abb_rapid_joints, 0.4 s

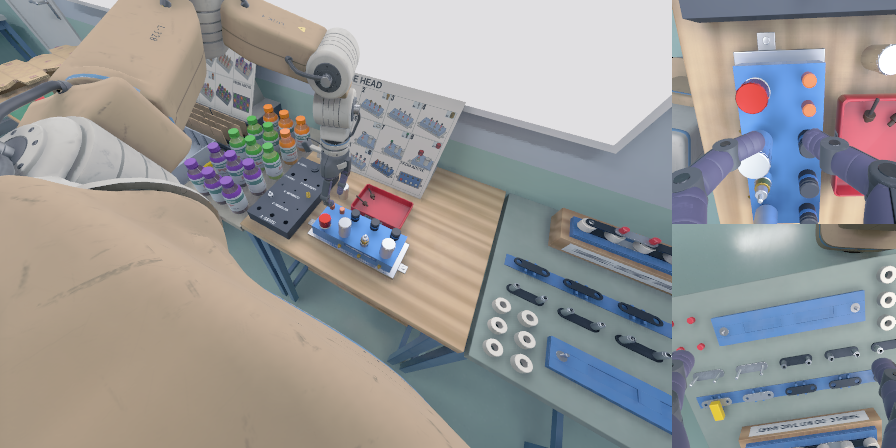R joints 132 2 136 76 53 51 102, 452 -432 275, 0 0 -100, 0 100 0, 126, tips 0 -74 146, 0 74 147. L joints 108 48 -121 109 -70 6 -17, 364 338 112, 0 0 -100, 97 23 0, 27, tips 0 22 146, 0 -22 146. Torso joints 609. Base. Head 44 55. Camera 69 50 577, 41 40 -82, 70 -72 0
T_ROB_R: MoveAbsJ [131.7,2.5,135.9,75.6,53.1,51.1,102.1], vmax, fine, tool0;
T_ROB_R: g_MoveTo 126.1;
T_ROB_R: Set_thumb [0.0,-74.4,146.1];
T_ROB_R: Set_index [0.0,73.6,146.7];
T_ROB_L: MoveAbsJ [108.2,47.6,-120.7,109.5,-69.6,5.8,-17.2], vmax, fine, tool0;
T_ROB_L: g_MoveTo 27.0;
T_ROB_L: Set_thumb [0.0,21.8,145.7];
T_ROB_L: Set_index [0.0,-21.8,146.5];
Set_torso [608.9];
Set_base [0.0,0.0,0.0];
Set_head [44.1,55.1];

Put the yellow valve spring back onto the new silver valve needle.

T_ROB_R: MoveAbsJ [131.2,2.3,135.8,75.9,52.9,50.4,101.9], vmax, fine, tool0;
T_ROB_L: MoveAbsJ [110.3,56.1,-125.6,101.3,-69.5,7.2,-33.8], vmax, fine, tool0;
T_ROB_L: Set_thumb [0.0,21.7,145.7];
T_ROB_L: Set_index [0.0,-22.2,146.4];
Set_torso [612.9];
